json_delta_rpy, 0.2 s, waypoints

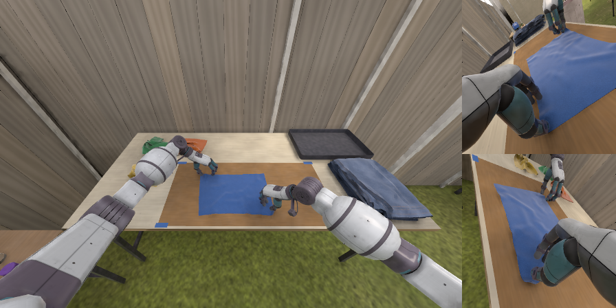R 524 -189 842, 0 1 -100, 69 72 1, 19, tips 22 39 153, 30 78 154, 6 79 154. L 750 147 826, 0 -13 -99, 0 99 -13, 49, tips 21 -23 153, 30 -93 155, 6 -92 154. Base. Head 0 42. Camera 119 0 1549, 74 0 -67, 0 -100 0

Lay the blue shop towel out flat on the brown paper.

{"right": {"position": {"x": -1.9, "y": -3.0, "z": -2.2}, "rotation": {"roll": -0.1, "pitch": 0.0, "yaw": 0.1}, "grip": 0.17, "thumb": {"thumb_x": 0.0, "thumb_y": -1.0, "thumb_z": 0.0}, "index": {"index_x": 0.0, "index_y": 1.0, "index_z": 0.0}, "middle": {"middle_x": 0.0, "middle_y": -0.7, "middle_z": 0.0}}, "left": {"position": {"x": -0.2, "y": 0.5, "z": -3.1}, "rotation": {"roll": -0.2, "pitch": 0.1, "yaw": 0.0}, "grip": 0.42, "thumb": {"thumb_x": 0.2, "thumb_y": 1.0, "thumb_z": -0.6}, "index": {"index_x": 0.0, "index_y": 0.1, "index_z": 0.0}, "middle": {"middle_x": -0.1, "middle_y": -0.5, "middle_z": 0.0}}, "base": {"forward": -0.4, "left": 0.0, "turn_left": 0.0}, "head": {"pan": 0.0, "tilt": -0.1}}
